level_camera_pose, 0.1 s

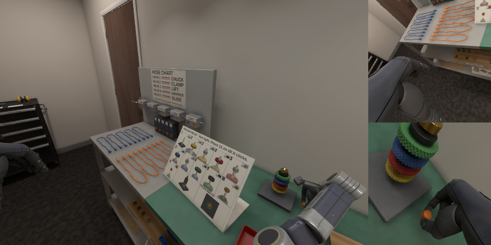R 517 558 467, -1 100 0, 36 0 93, 5, tips 15 31 124, 16 58 125, 7 44 65, -10 41 57, -21 41 52. L -376 262 269, 0 100 0, 9 0 -100, 96, tips 15 12 123, 21 -106 124, 4 -106 125, -13 -107 122, -28 -104 102. Base. Camera 594, 0 37 93, 100 0 0
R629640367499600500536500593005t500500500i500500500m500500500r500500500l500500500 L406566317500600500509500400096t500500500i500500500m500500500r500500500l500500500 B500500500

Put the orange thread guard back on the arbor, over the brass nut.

R629629367499600500536500593000t502515495i502486495m500500498r500500499l500501499
